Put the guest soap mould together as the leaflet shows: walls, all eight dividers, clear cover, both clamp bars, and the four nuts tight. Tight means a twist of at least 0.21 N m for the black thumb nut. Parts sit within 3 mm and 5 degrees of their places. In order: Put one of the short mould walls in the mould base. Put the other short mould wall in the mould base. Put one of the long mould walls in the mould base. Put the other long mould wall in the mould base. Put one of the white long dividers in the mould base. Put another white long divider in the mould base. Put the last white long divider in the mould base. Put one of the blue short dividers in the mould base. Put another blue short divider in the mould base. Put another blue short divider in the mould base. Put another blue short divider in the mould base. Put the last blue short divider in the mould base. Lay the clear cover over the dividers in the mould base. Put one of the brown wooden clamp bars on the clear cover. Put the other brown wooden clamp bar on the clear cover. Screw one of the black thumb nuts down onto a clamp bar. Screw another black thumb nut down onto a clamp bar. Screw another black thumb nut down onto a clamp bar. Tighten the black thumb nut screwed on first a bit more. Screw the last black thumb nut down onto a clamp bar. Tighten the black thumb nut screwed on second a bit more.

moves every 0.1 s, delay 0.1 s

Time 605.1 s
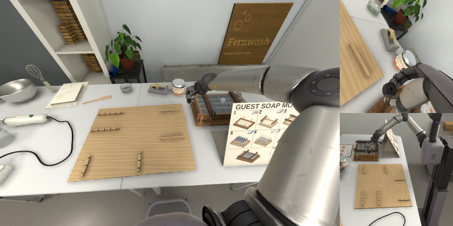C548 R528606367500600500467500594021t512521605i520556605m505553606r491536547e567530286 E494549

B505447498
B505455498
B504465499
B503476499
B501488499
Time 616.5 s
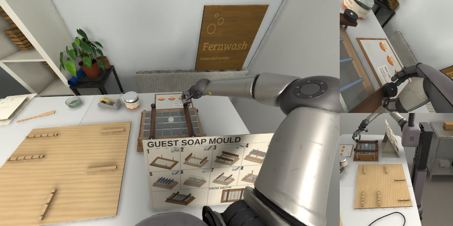C548 R523613369500600501465499594035t513515604i519563606m505563605r492534555e569536291 E494549

Rt500504500i500494500m500495500
R499500499t500504500i500494500m500495500
Ri500494500m500495500
R499500499500501500500t500504500i500499499m500500499
R499500498500507500500t500505499i500496499m500498499e488491500
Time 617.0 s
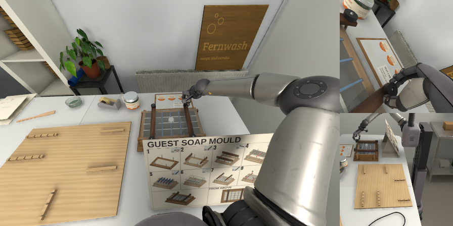C548 R523613369500600501465499594023t513521605i520556606m505557606r492534555e569536291 E494549

R499500498499514500500t501516495i499490497m500492497r500501498
R498500498499526500500t503526490i498484495m500486495r500500497e455473498
R498500499500536500500t504528489i497482494m499484494
R499499499500549499500t504528488m499484493r500500498
R500499499500559499500r500500498
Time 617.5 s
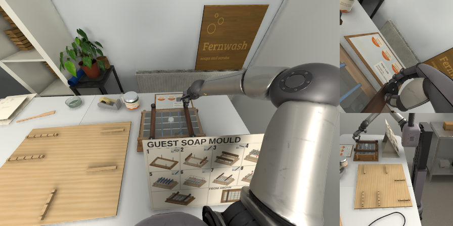C548 R523613369500600500489500599019t512524604i520554605m506556605r492534553e557528290 E494549

R500499499500566499500r500500498
R501499498501568499500t505527488r500500498
R501499498501568499500e454523515
R500499498500567499500r500500498
R500499497500561500500
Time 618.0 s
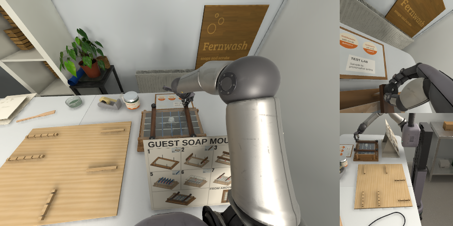C548 R524613369500600500566500575018t513524604i520554606m505556605r492534550e533529293 E494549

R499499497500553500500
R499499496500541500500m499485494r500501499
R499499496499530500500
R499499496499518500500
hold
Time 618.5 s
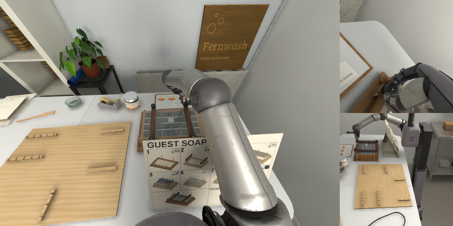C548 R523613369500600500600500500018t514524604i520554606m504555605r492535548e524544300 E494549

Rt500528488i498482493r500501499
R499499496500500500500
hold
hold
R499499498500500500500
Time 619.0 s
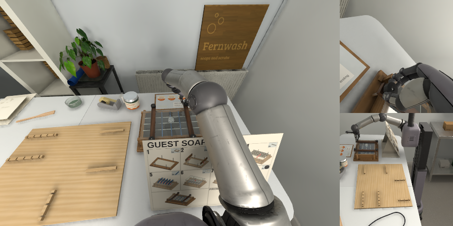C548 R523613369500600500600500492018t515524604i522554606m504554605r492536547e523546301 E494549

hold
hold
Rt499528488
R499499498500500500500
hold
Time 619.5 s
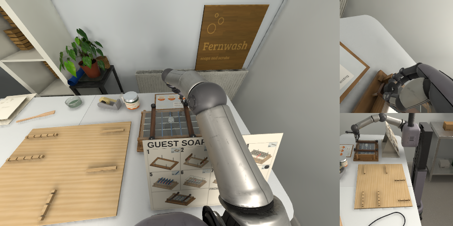C548 R524613369500600500600500491018t515524604i522554606m504555605r492536547e523547302 E494549

hold
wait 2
R499499497500498500500t499515495i498491497m501493497
R499499497499496500500t501500500i500499500m500499500
R499499497499491500500t500499500i500502500m500501500
R499499497500484500500t500498500i500503500m499503500
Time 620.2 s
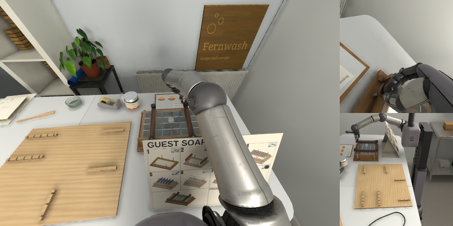C548 R524613369500600500600500491020t515523604i522554606m505555605r492536547e523547302 E494549

R499499498500474500500t499497500i500503500m499504500
R500499499500464500500t498493500i500508500m500508500r500499502
R500498499500453500500t498493500i499508499m501506500r500499504
R500498499500445500500t498495500i498506499r500498505e520463480
R499498499500440500500t499498500i498502500r500499505
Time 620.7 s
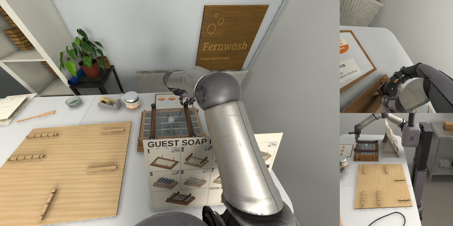C548 R524613369500600499595500530034t514516604i522562606m504563605r492535549e527537298 E494549

R499498498500439500500t499500500i499499500r500499504
R499499498500439500500r500500503
R499499498500439501500i500499500e549489490
R499499499500440501500
R499499499500443501500
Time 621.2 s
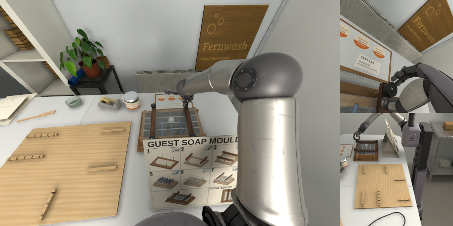C548 R523613369501600499536500593037t513515604i520564605m505564605r492534555e542526291 E494549

R499499499501450501500
R500499500501460501500
R501498500501474500500
hold
R499499499
